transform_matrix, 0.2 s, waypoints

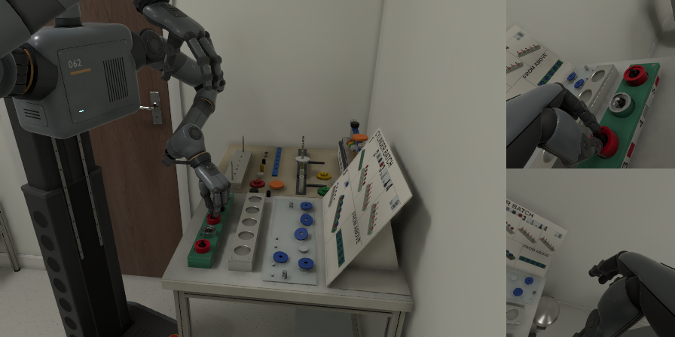R 468 -84 489, 0 0 -100, 100 0 0, 96, tips 17 -13 122, 29 106 123, 6 107 125, -18 107 121. L 379 105 61, 6 -3 -100, -97 25 -7, 0, tips 16 -35 123, 24 -58 125, 6 -44 69, -13 -41 61. Base. Camera 907 -680 645, -41 80 -43, 89 46 0
right matrix: 0.000 1.000 0.000 0.468 1.000 0.000 0.000 -0.084 0.000 0.000 -1.000 0.489; gripper: 0.096; thumb: 0.017 -0.013 0.122; index: 0.029 0.106 0.123; middle: 0.006 0.107 0.125; ring: -0.018 0.107 0.121
left matrix: -0.251 -0.966 0.064 0.379 -0.968 0.250 -0.029 0.105 0.012 -0.069 -0.998 0.061; gripper: 0.000; thumb: 0.016 -0.035 0.123; index: 0.024 -0.058 0.125; middle: 0.006 -0.044 0.069; ring: -0.013 -0.041 0.061
base: 0.000 0.000 0.000

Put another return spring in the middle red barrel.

right matrix: 0.000 1.000 0.002 0.468 1.000 0.000 -0.001 -0.084 -0.001 0.002 -1.000 0.489
left matrix: -0.251 -0.966 0.065 0.379 -0.968 0.250 -0.029 0.105 0.012 -0.070 -0.997 0.063; thumb: 0.016 -0.036 0.123; index: 0.024 -0.057 0.125
